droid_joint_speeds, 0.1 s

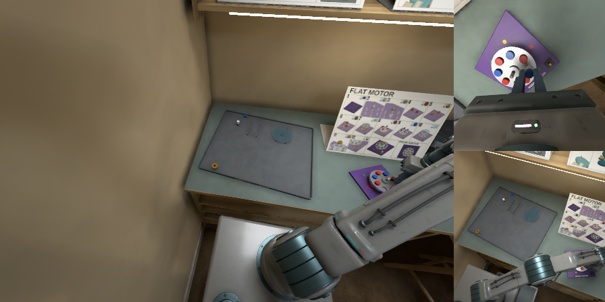R joints 55 42 5 87 -4 51 -28, 415 -456 73, 0 0 -100, -37 -93 0, 17. Torso joints 530. Base. Camera -4 163 683, 59 11 -80, 18 -98 0

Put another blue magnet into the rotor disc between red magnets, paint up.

[0.00, 0.05, 0.00, -0.01, 0.00, -0.04, 0.00, 0.89, 0.000, 0.000, 0.000, 0.00]
